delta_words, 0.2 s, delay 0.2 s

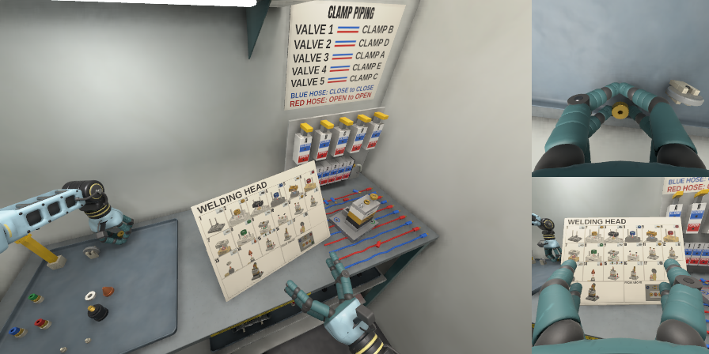R 113 461 205, -51 -7 86, 86 0 51, 112, tips 19 -66 131, 19 66 131, -19 66 131, -19 -66 131. L -518 585 388, 0 100 0, -87 0 -49, 0, tips 19 4 130, 19 -6 130, -19 -18 130, -19 18 130. Base. Camera 1472, 0 62 78, 100 0 0

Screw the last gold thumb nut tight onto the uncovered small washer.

R right 0t500500500i500500500m500500500r500500500 L right 11 up 45 near 12 cw 4t500486493i500521488m500520492r500479491 B500500500
